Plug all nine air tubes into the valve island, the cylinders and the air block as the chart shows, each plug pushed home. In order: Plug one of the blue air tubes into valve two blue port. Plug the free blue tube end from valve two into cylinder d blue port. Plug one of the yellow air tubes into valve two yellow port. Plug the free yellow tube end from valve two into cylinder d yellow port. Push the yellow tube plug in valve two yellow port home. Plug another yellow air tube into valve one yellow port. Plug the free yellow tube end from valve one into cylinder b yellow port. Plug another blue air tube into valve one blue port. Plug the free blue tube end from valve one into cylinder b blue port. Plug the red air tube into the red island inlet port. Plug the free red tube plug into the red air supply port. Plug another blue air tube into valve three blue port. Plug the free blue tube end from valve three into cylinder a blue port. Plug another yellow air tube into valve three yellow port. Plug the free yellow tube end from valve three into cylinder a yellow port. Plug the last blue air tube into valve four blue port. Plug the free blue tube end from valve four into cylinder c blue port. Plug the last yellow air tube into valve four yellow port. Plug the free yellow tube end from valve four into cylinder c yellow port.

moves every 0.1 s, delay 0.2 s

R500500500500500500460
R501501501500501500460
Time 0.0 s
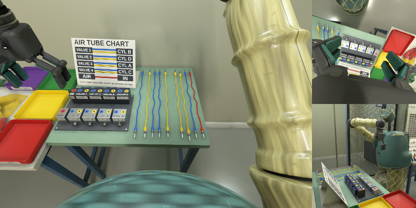C548 R422566328500600500400500502112e541509347

R502503502500502500460
R505506505500505500460
R508509508499508500460
R512511512499511500468
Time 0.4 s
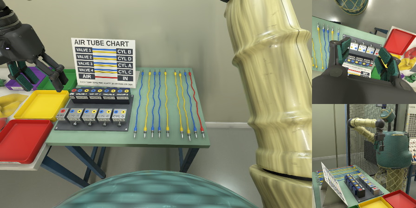C548 R423567329500600500400500504067e541509347

R515512515499513500500
R516513516499514500500
R515513517499514501500
R515514517499514501500
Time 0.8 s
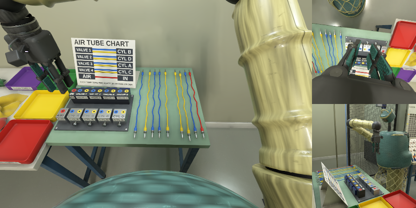C548 R428572335500600499402500522028e547510348

R516513517499514500500
R516513516499514500500
R515513514499514501500
R515514514499514501500
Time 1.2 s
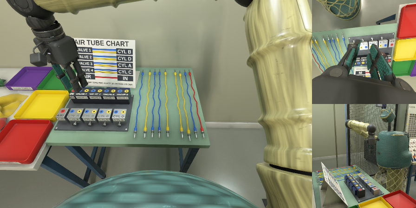C548 R435578342499600497409500542028e555512350

R516513514499513501500
R517513515499513500500
R516514515499514501500
R515515515499514501500
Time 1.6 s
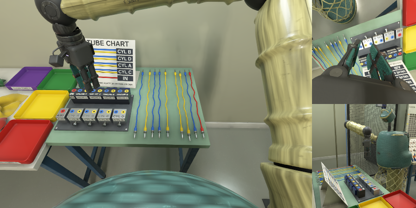C548 R442584348496600496420500560028e563514350

R516515515499514501500
R515513515499513501500
R514512513500511500500
R510509510500509500500
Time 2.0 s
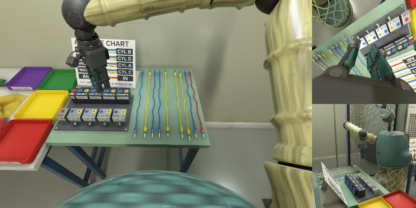C548 R449591355494600495435500576028e570516351

R506506506500506500500
R503503503
R501501501500501500500
hold
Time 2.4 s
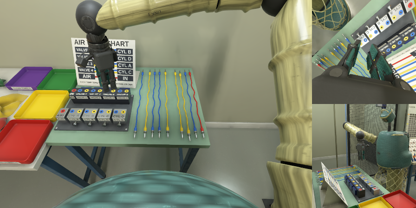C548 R453594359493600496444500583028e575517351

hold
R501501502500501501500
R503502504499503501500
R507503508499507502500
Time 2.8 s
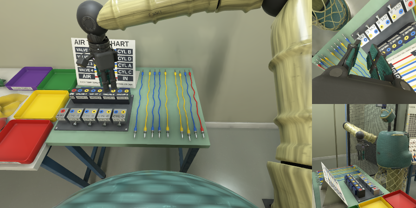C548 R453595359493600495444500583028e575517351

R510505513498510503500
R513507516498512504500
R514509517498514505500
R514508517498514505500
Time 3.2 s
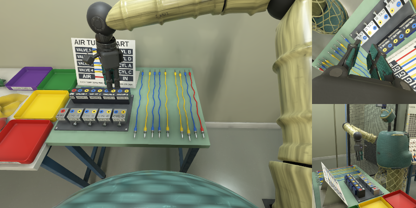C548 R456597364489599494454500589028e579519351

R514508517498514505500
R514509517499514505500
R513510518499514505500
R513509520499514505500
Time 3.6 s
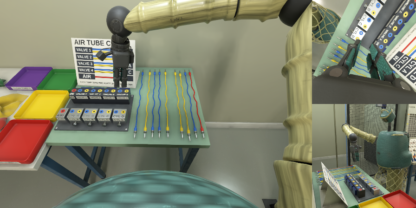C548 R463600372480598495475500597028e589522350

R513509521500515505500
R514509520500515506500
R515509519500514506500
R515510518501514505500
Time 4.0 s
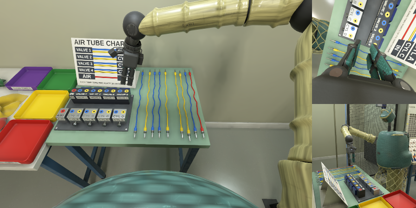C548 R468605380472596499497500600028e597526349

R514510517501514505500
R514509516501515505500
R515509516502514505500
R515509517502514505500
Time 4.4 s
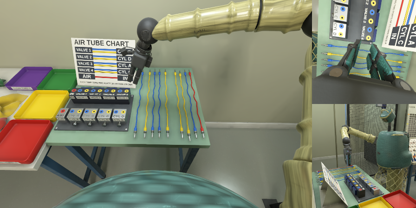C548 R475609388464593506518500598028e606528347

R515509518502514505500
R514507517502513504500
R512505514502511504500
R508502509501508503500
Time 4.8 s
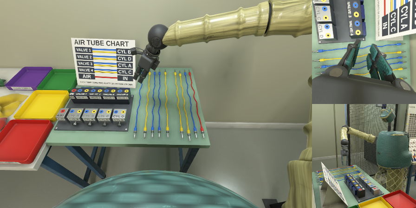C548 R482613396460590517539500592028e612529344

R505501506501505501500
R502500503
hold
hold
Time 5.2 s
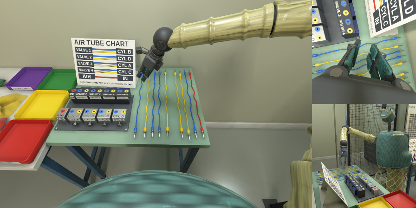C548 R485614400459588523548500588028e615529342

R500501503501502501497
R500503506501503502507
R500505511502506503500
R500507516503509505500
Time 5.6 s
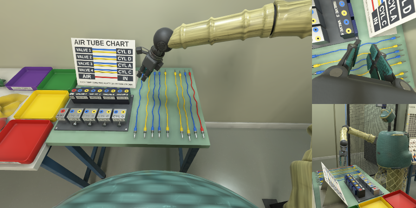C548 R485614401459588524550500587026e615529342

R500509521504511506500
R500510525505513506500
R501511525505514506500
R500510524506514506500
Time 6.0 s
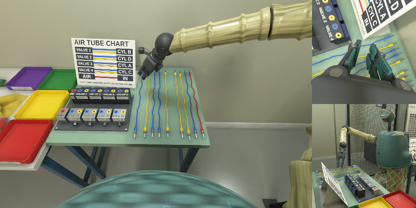C548 R485618409456583534561500579025e614530343

R500510524506514505500
R500511524507513505500
R499512526507513505500
R499513528507514505500
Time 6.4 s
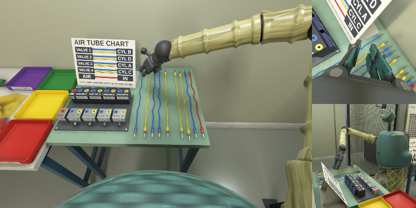C548 R485623419458577549576500565025e611532346

R498515529507514505500
R497517530508514504500
R495518531508513503500
R493520531507511502500
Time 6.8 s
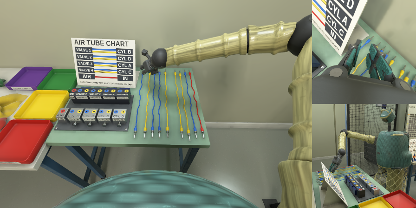C548 R485629432465568564588500548025e609543351

R490522529505509502500
R488523526505509502500
R488520523504507501500
R489517520504506501500
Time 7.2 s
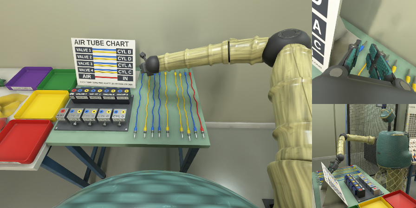C548 R482638445473562574594500534025e601557357

R492511515503504501500
R495507509502503500500
R499503504
hold
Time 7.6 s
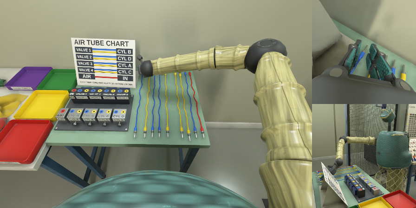C548 R478644453478558579596500527025e592566360

hold
hold
R499500501
R499500502
R499501502
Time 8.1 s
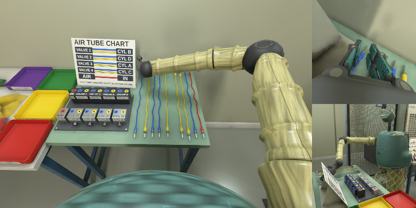C548 R477645453479557579597500525025e591567361

R499501503
R499502503
R499503503
R499503503
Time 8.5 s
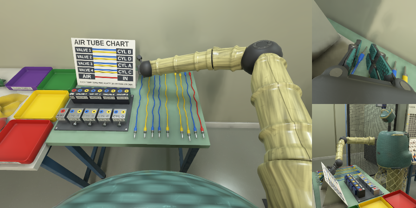C548 R477645455479557579597500525025e590567361

R499502504
R499503503500499500500
R500503502
R500503501
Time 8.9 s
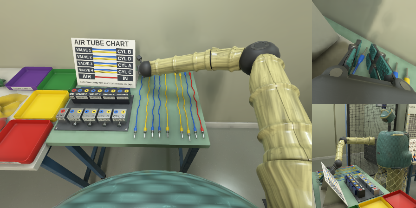C548 R477647456479557579597500526025e589568361

R499504500
R499504499
R500504499
R500504499
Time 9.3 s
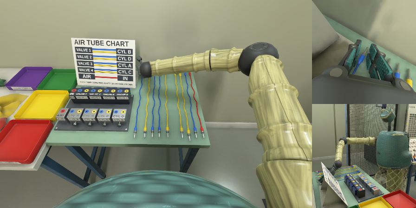C548 R476648457478557579596500526025e588569362

R500504500
hold
R500500500
hold
hold
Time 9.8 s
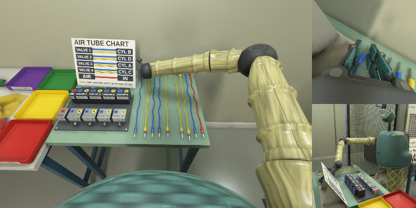C548 R476650457478557579596500526025e588571362

hold
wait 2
R500500500500500500475
hold
hold
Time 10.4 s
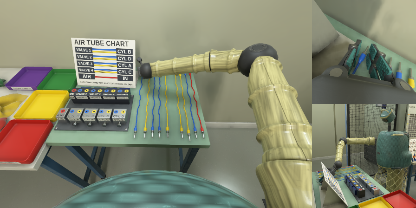C548 R477650457478557579596500526025e589570362

hold
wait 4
R501497498
R502492495499500500500
R505485490498499500500
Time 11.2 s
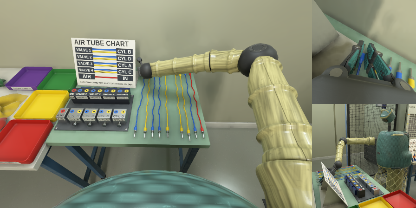C548 R477650457478557579596500526012e589570362

R508479486497498499500
R508474482495497498500
R506471478492496498500
R504471477491494497500
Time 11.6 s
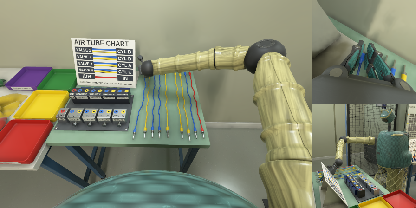C548 R479644453477559577596500528012e593565360

R503473477489491496500
R503477477488490495500
R502479478488490495500
R501480480489490495500
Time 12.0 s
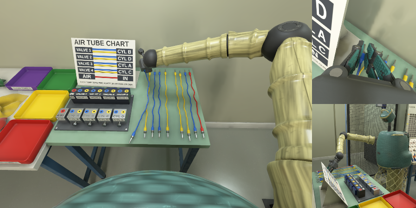C548 R481632443474569567593500536012e598550356

R501480482489490494500
R501482484489489494500
R499484484490489494500
R499487484490489493500
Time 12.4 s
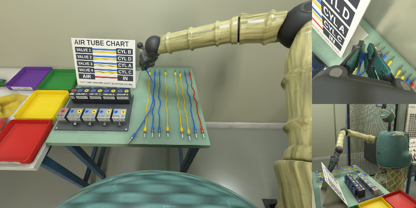C548 R482623434471581551587499550012e600537352

R498487484491489493500
R497488485491489493500
R496490485491488493500
R495493485492488493500
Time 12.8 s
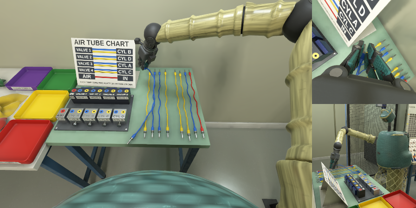C548 R482617427472590535577499563012e600533351

R493494486493488492500
R491494487493488492500
R489494488494488492500
R488495489494488492500
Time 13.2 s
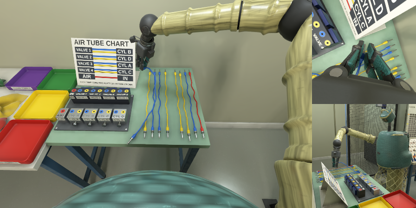C548 R480614421477595520565500576012e596533352

R487495489495488492500
R484495489495488492500
R483495489496488491500
R482496488497487491500
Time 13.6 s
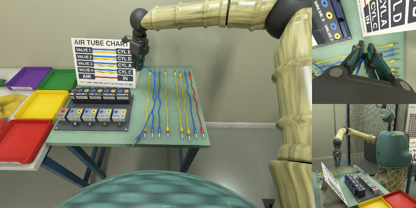C548 R475611416486599508550500587012e587532355

R482496488497487492500
R482496489497488492500
R482497491498488491500
R481497490498487491500
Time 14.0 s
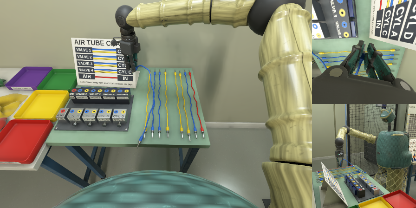C548 R468610411498600501532500595012e575530357

R482497488498487491500
R483497487499488491500
R483497488500488491500
R484497489500489492500
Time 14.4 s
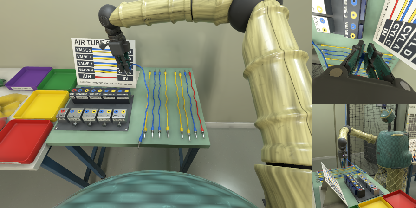C548 R460608406511599499514500599012e561529357

R487497490500491493500
R491497493500493495500
R495498495500496497500
hold
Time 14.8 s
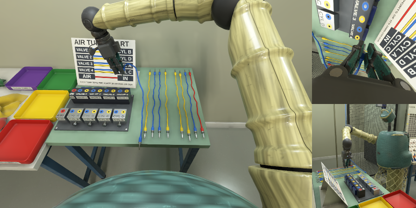C548 R454607401523597501497499600012e550526356

hold
hold
R498501499500498499500
R495501498500496498500
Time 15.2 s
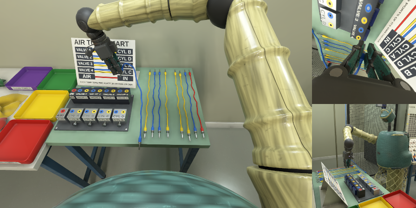C548 R452607400526597502494499600012e547526356

R491502497500493498500
R488502496500490497500
R485503494501487496500
R484503494502486495500
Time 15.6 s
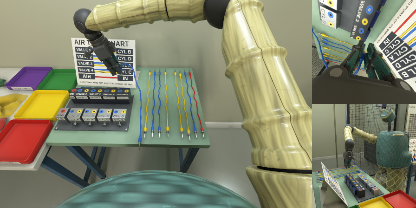C548 R450607399527596504488500599012e544526356

R483503492502485495500
R484502492501485495500
R484503492501485496500
R484503493502485496500
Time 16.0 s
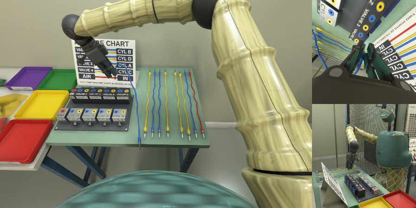C548 R443609397532594512467500595012e536525355

R484503493503485496500
R484503493503485496500
R484504494503485496500
R484504494503486496500
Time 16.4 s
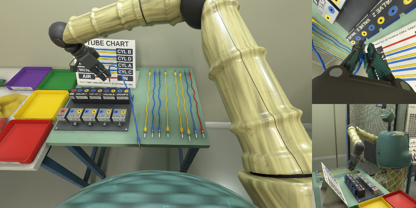C548 R436610393535591522447500585012e529525353

R482504494503485497500
R481505496503485497500
R482506498503485497500
R481508498504485497500
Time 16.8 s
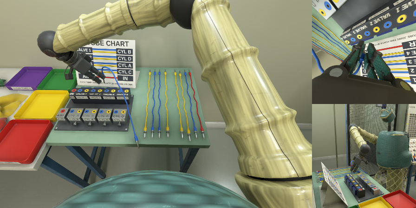C548 R429612391533588534429500570012e522524351

R479512498504485498500
R478517496503485498500
R480519497503486499500
R482518498503488499500
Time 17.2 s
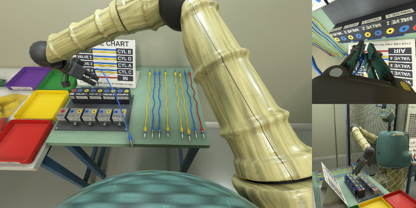C548 R420616390528585545415500553012e516525349

R487512498502492499500
R492506499501495500500
R497503499
hold
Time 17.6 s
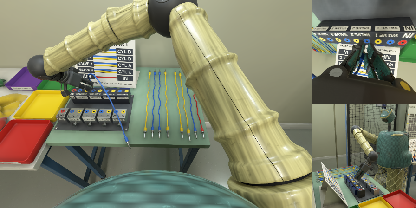C548 R413623389522582553407501537012e510528348

R500500500
hold
hold
R500501500501500500500
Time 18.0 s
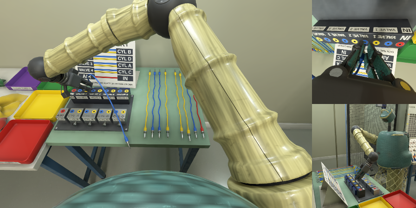C548 R412624389520582553406500535012e510529348

R501502500
R501503499
R501503500
R501504500
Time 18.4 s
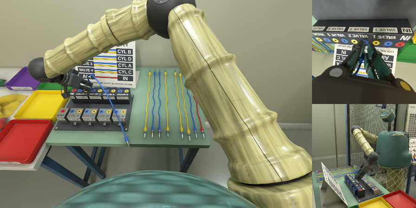C548 R412625389520582554406500535012e510529348

R500504500
R500504500
R500504500
R500505499
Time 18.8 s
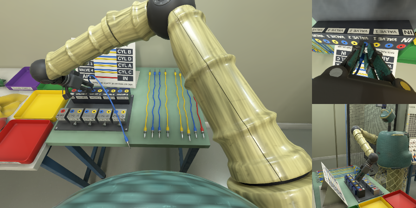C548 R412626389520582554406500535012e509529348

R500505500
R500503499
R500502499
R500503499500501500500
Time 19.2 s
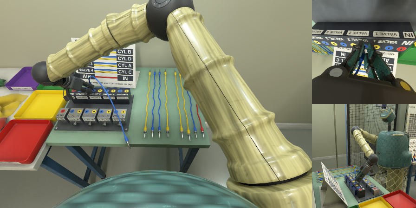C548 R412629389521582554406500535012e509531349

R499503499
R500499500500499500500
hold
hold
